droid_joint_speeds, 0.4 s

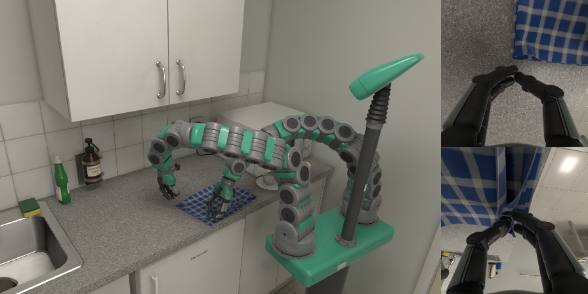R joints -97 10 29 17 -37 15 -126, 289 463 26, -7 48 -88, -95 -29 -8, 0, tips 0 -12 147, 12 4 148, -12 4 147. L joints 13 7 29 16 -37 29 -18, 454 575 68, 10 -24 -97, -95 -31 -3, 0, tips 0 8 142, 12 -3 146, -12 -7 147. Camera -706 1106 870, 76 -51 -40, -54 -84 5

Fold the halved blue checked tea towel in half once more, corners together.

[0.00, 0.00, 0.00, 0.00, 0.00, 0.00, 0.00, 0.61, 0.000, -0.093, 0.016, 0.000, 0.102, 0.011, 0.000, 0.093, 0.011, 0.00, 0.00, 0.00, 0.00, 0.00, 0.00, 0.00, 1.00, 0.000, 0.028, 0.006, 0.000, -0.005, 0.001, 0.000, -0.003, 0.001]
